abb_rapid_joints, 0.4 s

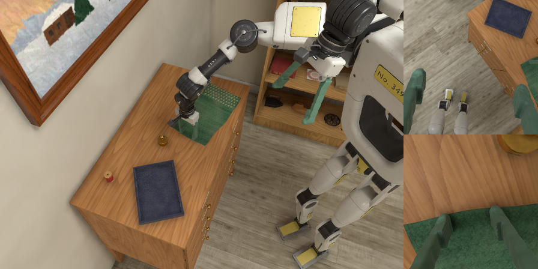R joints 91 35 -123 53 -56 17 -96, 579 -489 18, 0 0 -100, 51 -86 0, 56. L joints 157 -10 -104 72 -84 45 169, 443 -55 613, 31 0 -95, 0 -100 0, 124. Torso joints 590. Camera 894 368 1242, -24 -54 -81, -91 41 0
T_ROB_R: MoveAbsJ [91.3,35.4,-123.5,52.8,-55.9,16.7,-96.5], vmax, fine, tool0;
T_ROB_R: g_MoveTo 55.7;
T_ROB_L: MoveAbsJ [157.3,-9.9,-103.7,72.3,-83.7,44.5,169.5], vmax, fine, tool0;
T_ROB_L: g_MoveTo 124.0;
Set_torso [589.5];

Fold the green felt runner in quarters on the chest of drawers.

T_ROB_R: MoveAbsJ [91.2,36.0,-123.3,53.6,-55.6,16.2,-96.4], vmax, fine, tool0;
T_ROB_R: g_MoveTo 36.2;
T_ROB_L: MoveAbsJ [157.5,-10.0,-103.8,72.0,-83.8,44.7,169.3], vmax, fine, tool0;
